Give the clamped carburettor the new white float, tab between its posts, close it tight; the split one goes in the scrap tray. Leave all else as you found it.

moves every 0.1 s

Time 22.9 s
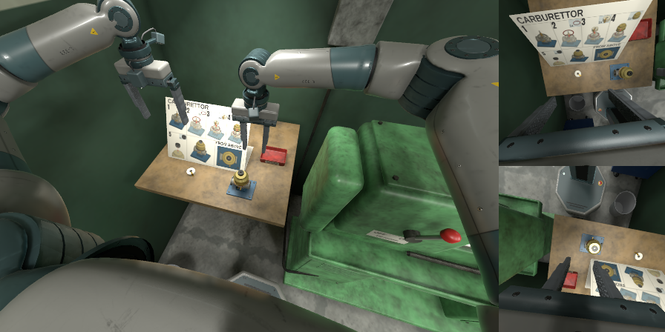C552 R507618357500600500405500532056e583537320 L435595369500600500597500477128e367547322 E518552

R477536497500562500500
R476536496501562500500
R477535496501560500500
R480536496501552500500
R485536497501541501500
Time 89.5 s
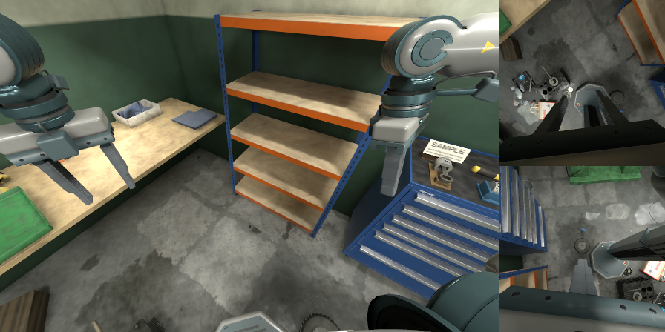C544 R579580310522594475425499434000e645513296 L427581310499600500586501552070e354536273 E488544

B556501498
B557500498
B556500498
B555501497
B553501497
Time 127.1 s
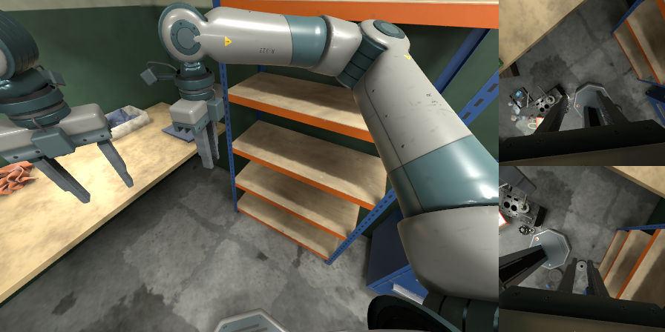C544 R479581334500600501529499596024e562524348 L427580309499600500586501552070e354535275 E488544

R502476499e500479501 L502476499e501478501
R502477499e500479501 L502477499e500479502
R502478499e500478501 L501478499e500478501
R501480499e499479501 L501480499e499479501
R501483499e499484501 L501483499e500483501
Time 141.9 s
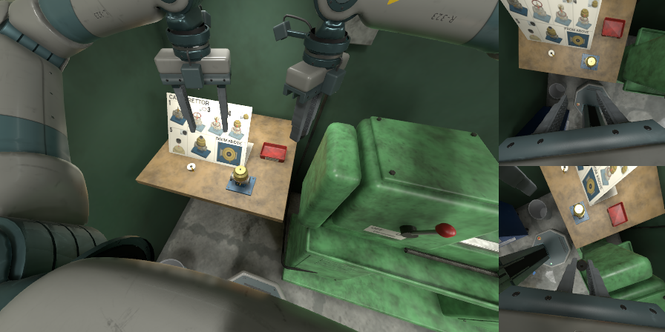C553 R535579333501600500573500569024e615522301 L478578337499600500600501502070e399532341 E518552

B517515498
hold
hold
hold
hold
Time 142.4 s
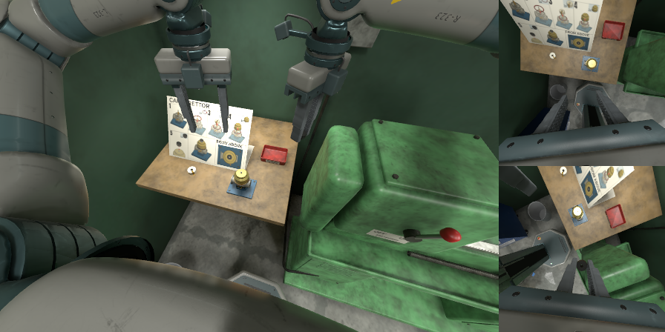C552 R535579333500600501573499568024e613522305 L478578338499600501600501502070e397532346 E518552

hold
hold
hold
hold
hold
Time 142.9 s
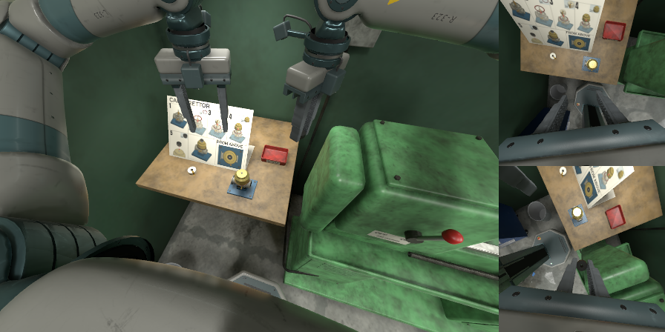C553 R535579333501600500573499568024e614522304 L478578338499600500600501502070e397532345 E518552

L505511501500501500514
L508527507
R500500500 L513546514500503500500
L517558518500504500500
L519565519500504500500e512536510
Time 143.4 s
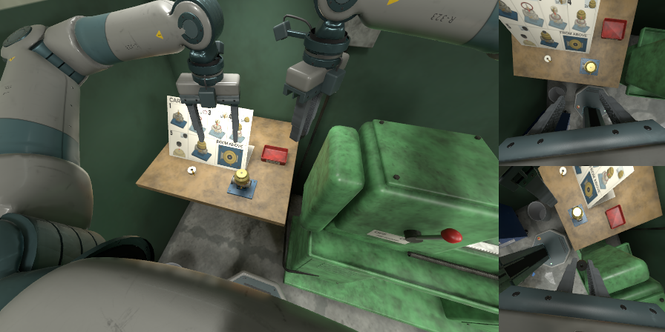C553 R534579334501600500573499568024e614522305 L482594343499600499600501499084e400541348 E518552

L519567518501504500500
L519568518501504500500
L519568519501504499500
L519569519501504499500
L519568519501504499500
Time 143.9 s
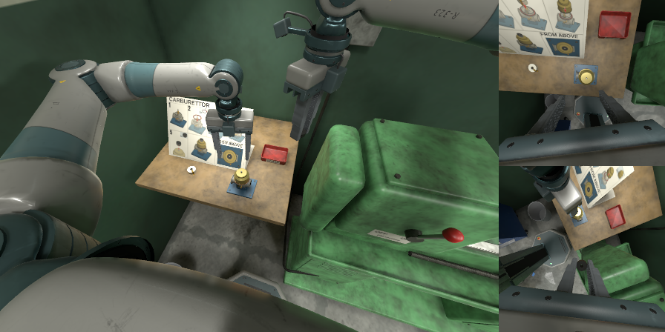C553 R534578334501600500573499568024e613521305 L490624352499600499600501493084e406557351 E518552

L517562517501504500500
L514555513e515529502
L510544508e509523500
L506534503e506518499
L503520500501501499500e503511499
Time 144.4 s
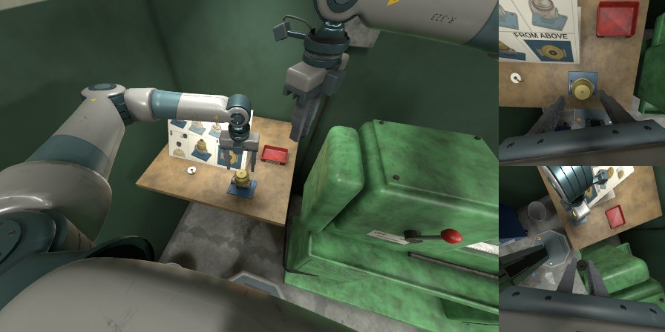C553 R534579334501600500573499568024e613522305 L495646357498600499599501490084e411570352 E518552

hold
hold
L500499499
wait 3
L501499499
L502499499
hold
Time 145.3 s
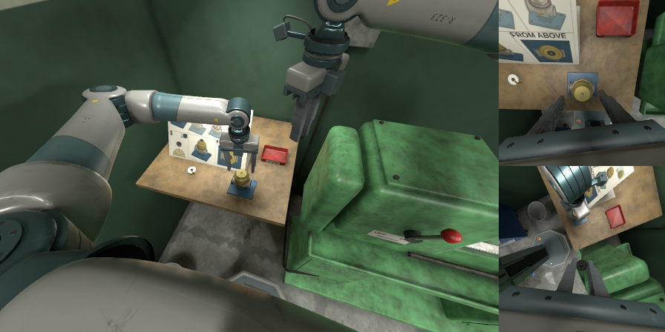C553 R534579334501600500573499568024e613522305 L495647357499600500599501489084e411571352 E518552

hold
hold
L500508498501500500500
L500518498501500499494
L500526498
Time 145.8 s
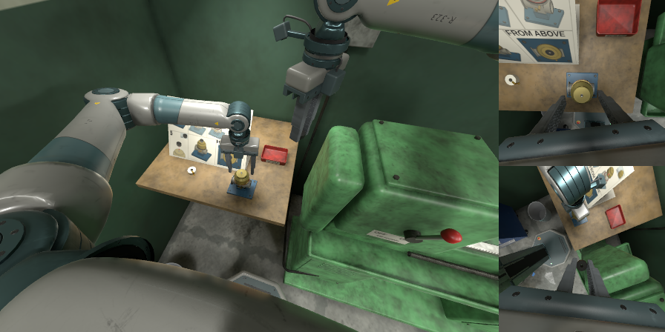C553 R534579334501600500573499568024e613522305 L495650357499600500599501489079e411573351 E518552

L501527499
L500527499
L500523499
L500516499
hold
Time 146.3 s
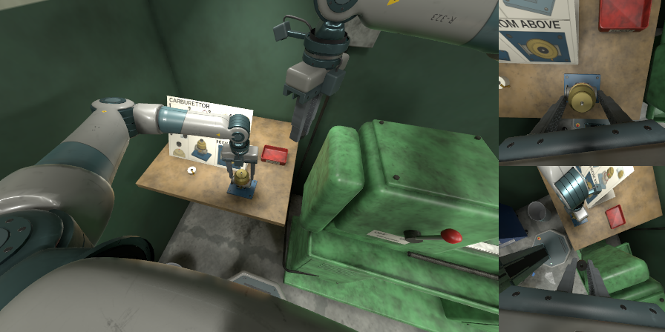C553 R534579334501600500573499568024e613522305 L495661357500600500599500489078e411579350 E518552

hold
hold
hold
L501499499500500500480
hold
hold
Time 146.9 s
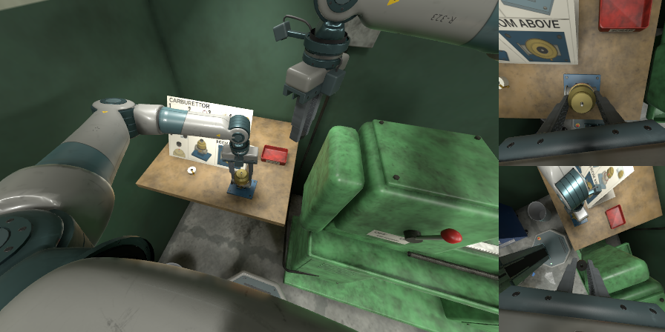C553 R534579334501600500573499568024e613522305 L495662357500600500599500489062e412579350 E518552

hold
L500492498
L500480498500500500496
L500468499
L499459498
L491458499
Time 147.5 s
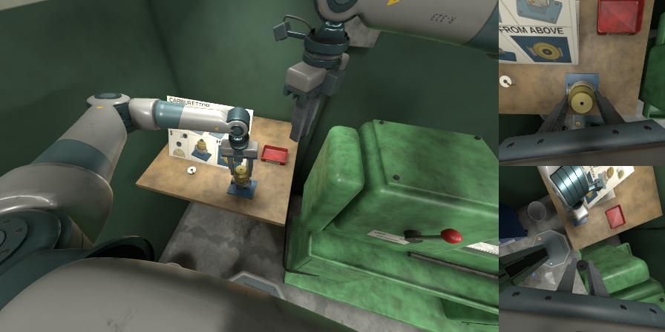C553 R534579334501600500573499568024e613522305 L495653357500600501599500489062e410575351 E518552

L477461499
L461472500
L445485500
L436499500
L432510499e444494466
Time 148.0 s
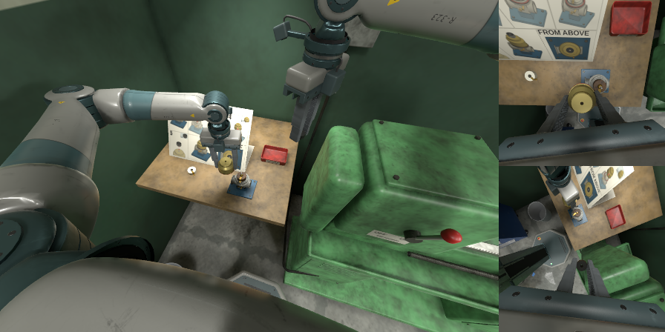C553 R534579334500600500573499568024e613522305 L477643357501600500599499489062e393568344 E518552

L439524499
L452540500
L469555500
L484564500501500501500
L494562499
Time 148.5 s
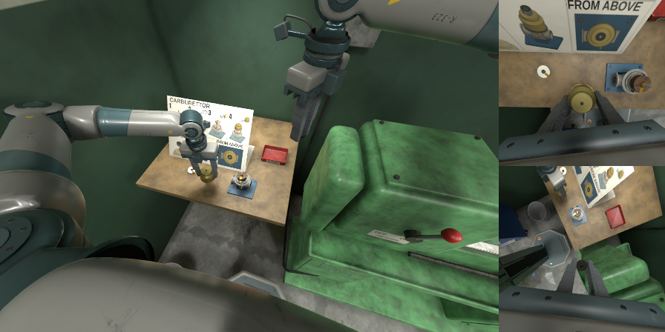C552 R535579334501600500573499568024e614522305 L458661358500600500599500489062e380573333 E518552

L499553499
L499539499
L500527498
L500516498
Le504503502
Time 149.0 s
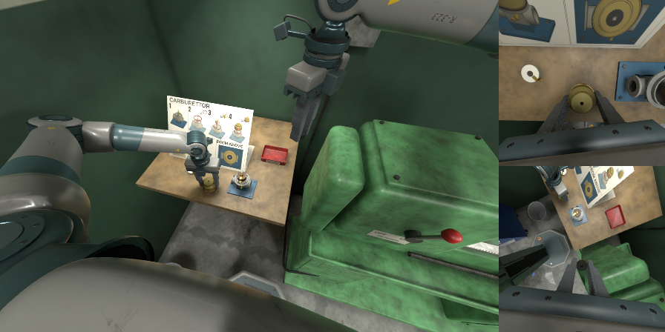C553 R535579334501600500573499568024e614522305 L457679358500600500599500489062e382581333 E518552

hold
L501499499
hold
hold
L501499498500500500518
hold
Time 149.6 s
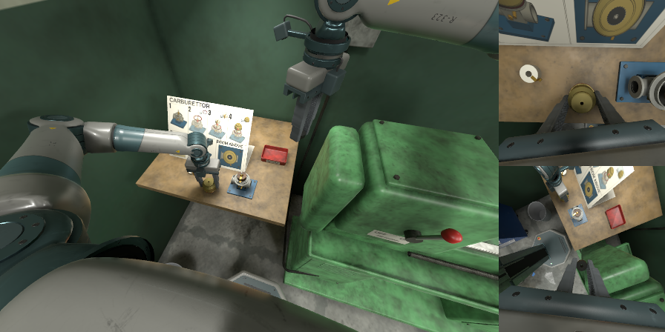C553 R535579334501600500573499568024e614522305 L457679358500600501599500489064e382580333 E518552

hold
hold
L500492499
L500481499
L501465499
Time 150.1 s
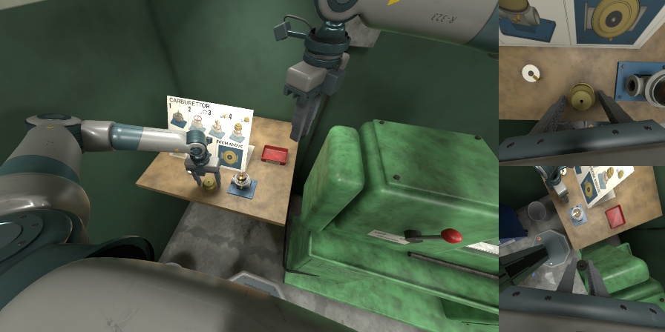C553 R535579334501600500573499568024e614522304 L457676358500600501599500489080e382580333 E518552

L501450499
L508440498
L517437498e505474511
L531443498
L545454499
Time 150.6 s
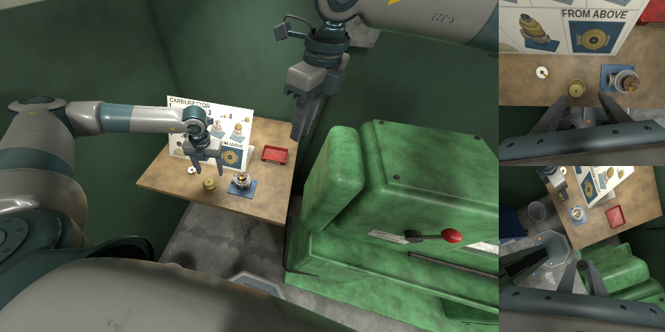C552 R535579334501600500573499568024e614522305 L464652358500600501599500489080e382570335 E518552

L556466498
L563476498
L563484498500499500478
L559492497
L546505497
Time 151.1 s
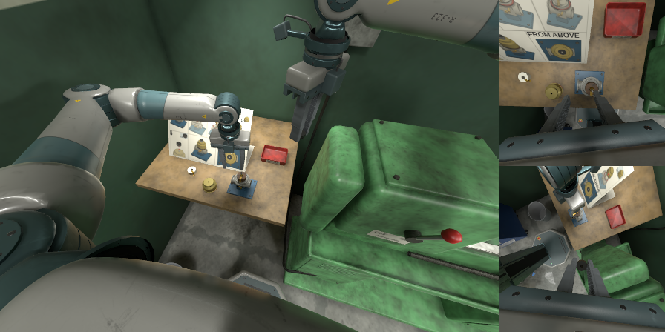C553 R534579334501600500573499568024e613522304 L490644357499600501599501490058e403569349 E518552

L530521498
L514532498
L505535498
L501531499e504515498
L501526499e502512498
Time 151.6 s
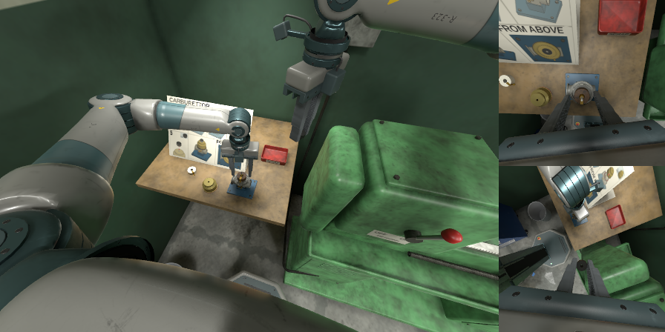C553 R534579334501600500573499568024e613522304 L495655357500600500599500490058e411576351 E518552

L500519499e502507499
Le502506499
L500503499
hold
hold
L501499499500500500479
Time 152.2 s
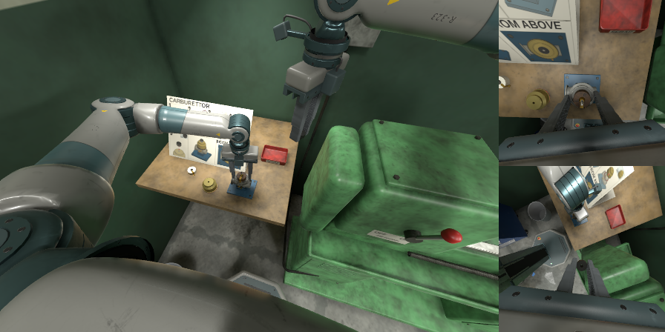C553 R534579334501600500573499568024e613522305 L495661357500600501599500490058e412579350 E518552

hold
hold
hold
L500497498
L500487498
L500475499
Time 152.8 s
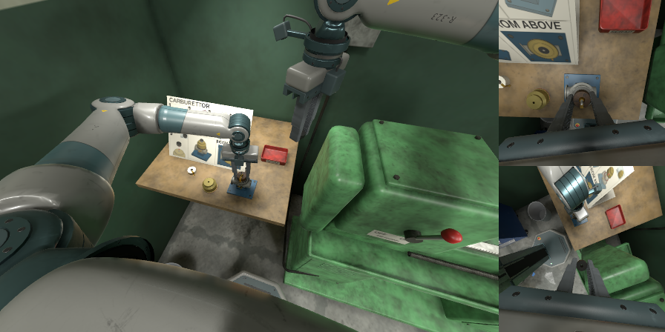C553 R534579334501600500573499568024e613522305 L495660357500600501599500490040e412578350 E518552

L501463499
L504458500
L514461502
L527469507
L544482513
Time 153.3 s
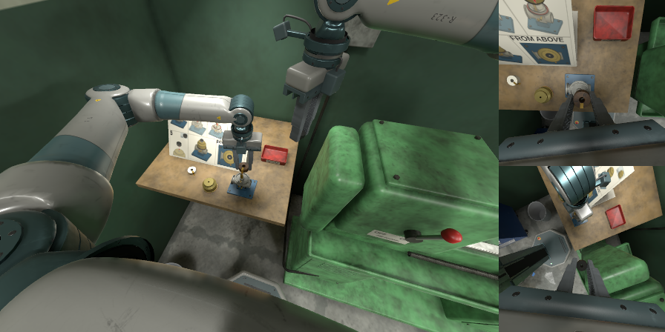C552 R534579334501600500573499568024e614522305 L499644359500600501599500490040e415571353 E518552

L557494520
L562503527
L560507535
L551510544
L541512552
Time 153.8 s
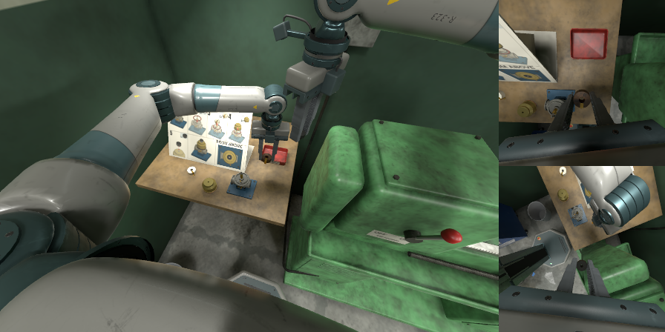C553 R534579334501600500573499568024e613522304 L523645371499600499599501490040e440571358 E518552

L532514559
L527517562
L523525560
L520535553
L513549538
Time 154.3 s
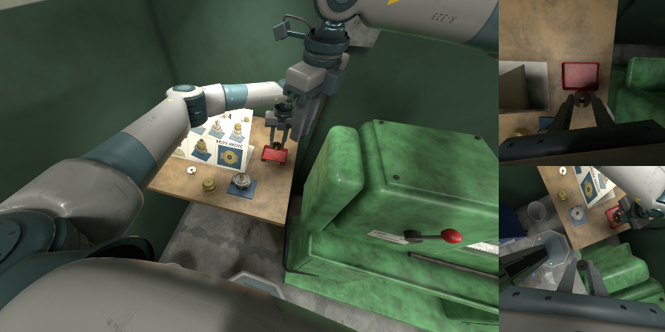C553 R534579333501600500573499568024e613522304 L536654397500600499599500490040e462575356 E518552

L506559522
L501557509
L499548503
L498534500
L497523500
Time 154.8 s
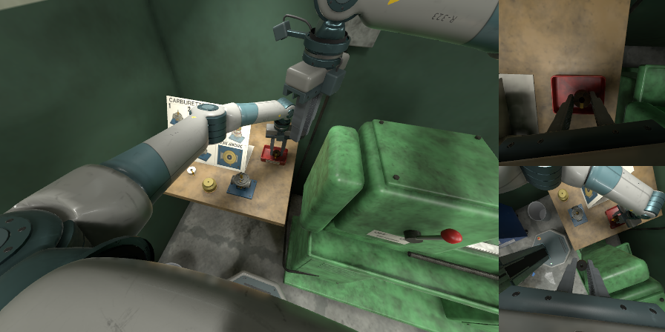C553 R534579333501600500573499568024e613522304 L538676403500600500599500490040e473586351 E518552

L498513499
hold
hold
hold
hold
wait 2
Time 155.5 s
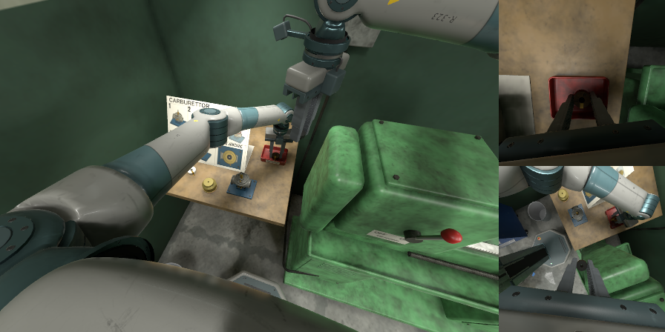C553 R534579333500600500573499568024e613522304 L537680403500600501599500490040e474588350 E518552

hold
L498498498
hold
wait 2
L500499499
L500499499500500500512
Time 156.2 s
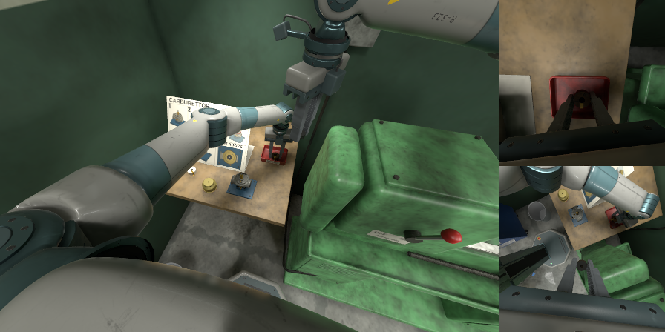C553 R534579333500600500573499568024e613522304 L537680403500600501599500490040e473588351 E518552

hold
hold
hold
L499496498
L499486498
L499472498
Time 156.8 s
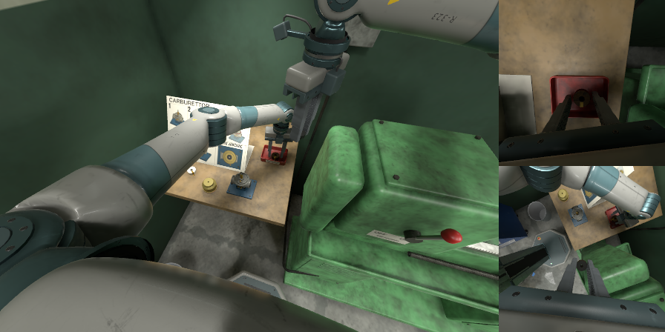C553 R534579333500600500573499568024e613522304 L537678403500600501599500490052e473587351 E518552

L499454497
L497440494
L493437482
L487442468
L481455452
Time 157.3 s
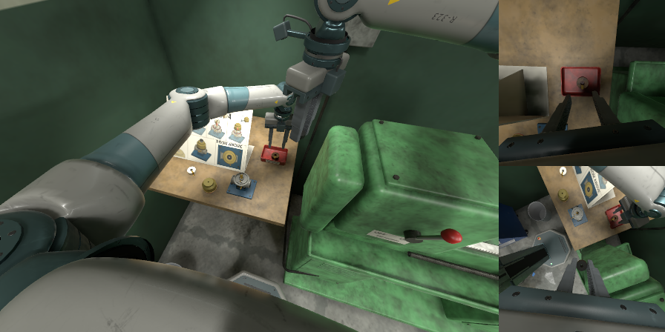C553 R534579333500600500573500568024e613522304 L535654396500600502599500490052e461575356 E518552

L476468442
L471479437
L466485438499499500500
L456489447498497500500
L446492459498495500500
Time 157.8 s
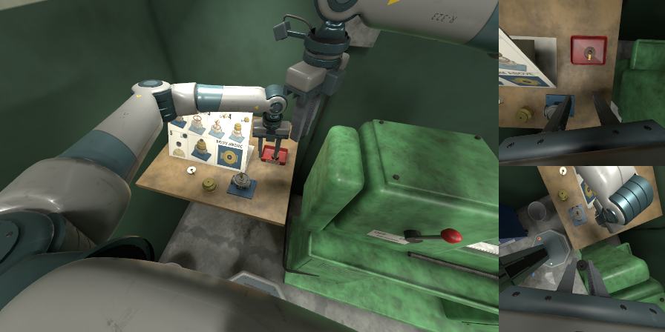C553 R534579334500600500573500568024e613522305 L520646372500600502600500492052e438571358 E518552

L436495475498493501500
L431498488498492501500
L429499498499491501500
L428500503499491500500
L428500504499491500500
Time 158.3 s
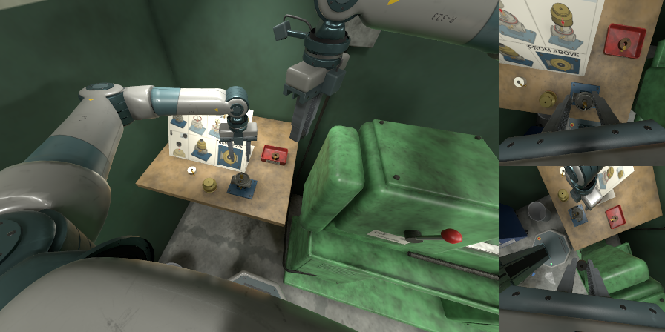C553 R534579334500600500573499568024e613522304 L491645369500600501600500504052e410570351 E518552

L428502504499491500518
L429505505499489501500
L431508508500487501500e450493471
L432513511500485501500
L433516513500484500500
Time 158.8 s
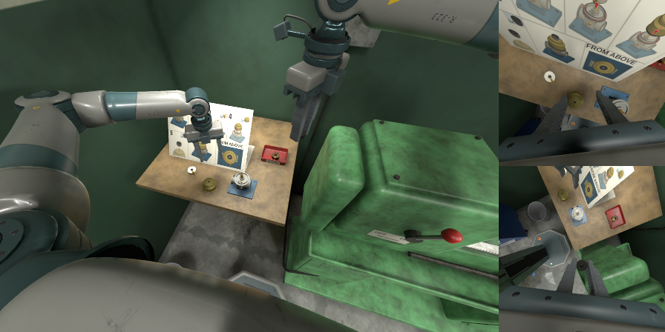C553 R535579334501600500573499568024e614522305 L460649373500600500597500523070e385568338 E518552

L433519515500482500500
L435520517500482500500
L443524515501483501500
L453529511501486501500
L469534507501491501500
